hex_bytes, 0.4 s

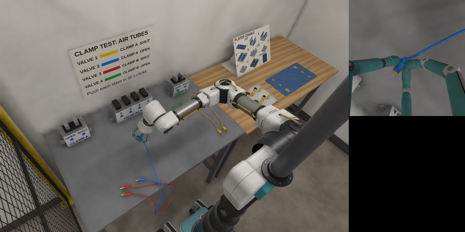R -101 1003 641, -26 96 13, -45 0 -89, 6, tips 0 -20 199, 3 1 199, -4 1 201. Base. Camera 1955, 6 78 63, 100 -8 0

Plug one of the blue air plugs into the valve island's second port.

51348C9409057FEB5FEB8800800800800800800800800800800800800
